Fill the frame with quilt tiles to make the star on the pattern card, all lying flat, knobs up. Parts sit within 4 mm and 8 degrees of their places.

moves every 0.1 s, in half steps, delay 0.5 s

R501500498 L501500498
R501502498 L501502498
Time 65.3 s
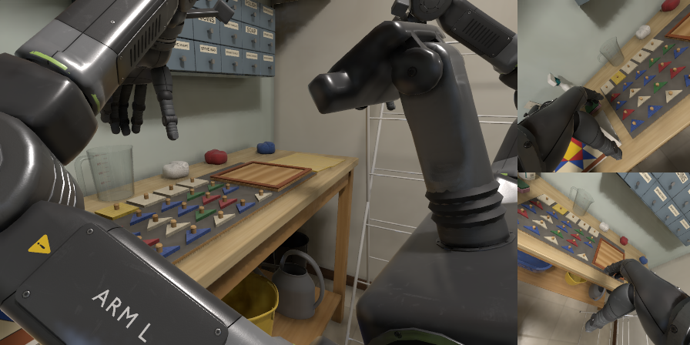C515 R562506428500600500424500564096t515488623i521606624m504606625r487607622l472604602e646502403 L462513373500600499576499435096t515512623i521394624m504394625r487393622l472396602e457515302

hold
R500502497e504494501 L500502497e498498496
Re506490499 Le498494493
Re508486499 Le499492492
R501504498e509488502 Le498494493
Re512484502 L500504500e499492492
Re512482502 Le499490489
Re513478500 Le500488487
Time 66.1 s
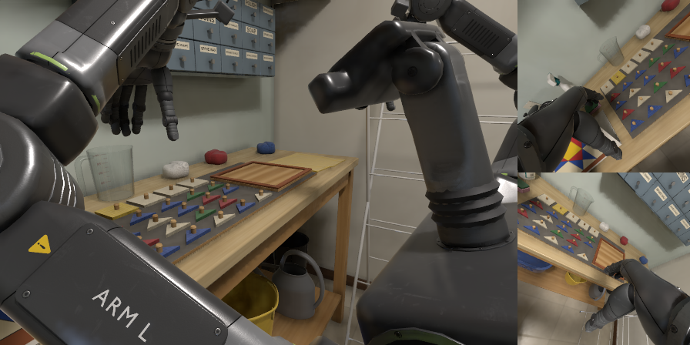C515 R562506428500600500424500564096t515488623i521606624m504606625r487607622l472604602e647501403 L462513373500600499576499435096t515512623i521394624m504394625r487393622l472396602e457515301

Re514476501 Le498486486
Re514474501 L500502497e500484484
Re514472501 Le500484484
Re514470501 Le501482483
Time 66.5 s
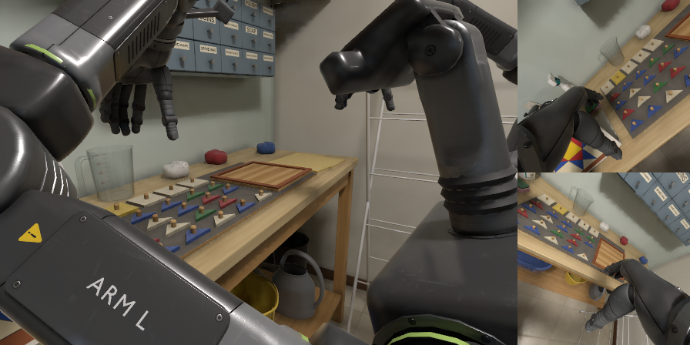C515 R562506428500600500424500564096t515488623i521606624m504606625r487607622l472604602e649498403 L462513373500600499576499435096t515512623i521394624m504394625r487393622l472396602e457513300

Re516468500 Le501480483
Re516466500 Le502480481
Re514464501 Le504478483
Re514462501 Le504476483
